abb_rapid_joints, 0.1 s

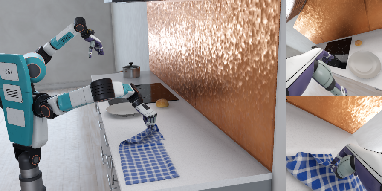R joints 14 111 -18 116 69 -85 111, 385 -554 969, 0 -1 -100, 9 -100 1, 0, tips 12 43 120, 17 56 121, 7 33 70, -8 29 64, -17 31 57. L joints 128 4 -70 61 76 -105 54, 560 -55 1314, 0 0 -100, -100 0 0, 93, tips 15 10 122, 21 -103 119, 4 -105 123, -13 -106 119, -28 -102 98. Torso joints 335. Camera -1073 -1524 1615, 79 55 -26, 56 -83 -5
T_ROB_R: MoveAbsJ [13.6,110.7,-17.9,116.2,68.8,-85.0,111.4], vmax, fine, tool0;
T_ROB_R: g_MoveTo 0.0;
T_ROB_R: Set_thumb [12.4,42.9,120.4];
T_ROB_R: Set_index [17.1,55.5,120.9];
T_ROB_R: Set_middle [6.7,33.0,70.5];
T_ROB_R: Set_ring [-7.7,28.9,63.9];
T_ROB_R: Set_little [-17.1,30.8,56.6];
T_ROB_L: MoveAbsJ [128.3,4.3,-70.2,60.7,76.2,-104.6,54.0], vmax, fine, tool0;
T_ROB_L: g_MoveTo 93.1;
T_ROB_L: Set_thumb [15.0,9.7,122.0];
T_ROB_L: Set_index [21.2,-103.4,119.1];
T_ROB_L: Set_middle [4.0,-104.9,122.9];
T_ROB_L: Set_ring [-12.5,-105.6,119.4];
T_ROB_L: Set_little [-28.4,-101.5,98.4];
Set_torso [335.0];

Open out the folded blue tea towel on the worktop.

T_ROB_R: MoveAbsJ [9.2,112.6,-9.3,120.5,70.6,-91.0,116.0], vmax, fine, tool0;
T_ROB_R: Set_thumb [19.7,69.6,105.9];
T_ROB_R: Set_index [22.7,25.9,106.0];
T_ROB_R: Set_middle [6.7,33.0,70.7];
T_ROB_R: Set_ring [-8.6,29.2,62.6];
T_ROB_R: Set_little [-16.1,30.9,57.1];
T_ROB_L: MoveAbsJ [128.3,4.2,-70.2,60.6,76.3,-104.6,53.9], vmax, fine, tool0;
